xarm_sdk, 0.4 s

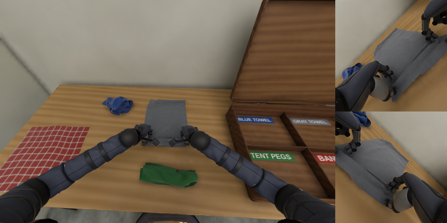R 477 -92 16, 2 1 -100, 99 13 3, 23, tips 15 28 124, 24 66 126, 6 65 125, -10 40 66, -21 39 59. L 487 108 16, 3 -2 -100, -97 22 -3, 20, tips 15 -30 124, 24 -65 125, 6 -65 125, -10 -40 66, -22 -39 59. Base. Head 0 50. Camera 126 0 670, 64 0 -77, 0 -100 0
right.set_servo_cartesian([477.5, -92.1, 15.8, 178.5, -0.6, 97.4])
right.set_gripper_position(200)
right.move_thumb(15.0, 27.8, 124.5)
right.move_index(23.8, 65.6, 125.5)
right.move_middle(6.2, 65.2, 124.8)
right.move_ring(-9.6, 40.3, 66.1)
right.move_little(-21.3, 38.6, 59.1)
left.set_servo_cartesian([486.9, 107.9, 16.0, -178.2, -0.7, -102.7])
left.set_gripper_position(174)
left.move_thumb(15.0, -30.0, 123.8)
left.move_index(23.7, -64.6, 124.8)
left.move_middle(6.3, -64.8, 125.2)
left.move_ring(-10.1, -40.3, 66.1)
left.move_little(-21.6, -39.1, 59.5)
base.move(0.0, 0.0, 0.0)
head.move(0.0, 50.0)

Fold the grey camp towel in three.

right.set_servo_cartesian([470.6, -94.2, 12.6, 178.9, -0.6, 97.4])
right.set_gripper_position(486)
right.move_thumb(14.9, 10.1, 123.3)
right.move_index(23.9, 78.0, 124.7)
right.move_middle(6.2, 83.4, 124.8)
right.move_ring(-9.7, 40.4, 66.4)
right.move_little(-20.9, 38.7, 59.0)
left.set_servo_cartesian([479.0, 109.9, 12.0, -178.6, -0.6, -102.7])
left.set_gripper_position(460)
left.move_thumb(15.3, -7.1, 123.8)
left.move_index(23.7, -74.6, 124.8)
left.move_middle(6.3, -74.8, 125.1)
left.move_ring(-10.1, -40.3, 66.4)
left.move_little(-21.4, -39.1, 59.5)
base.move(-0.1, 0.0, 0.0)
head.move(0.0, 50.1)
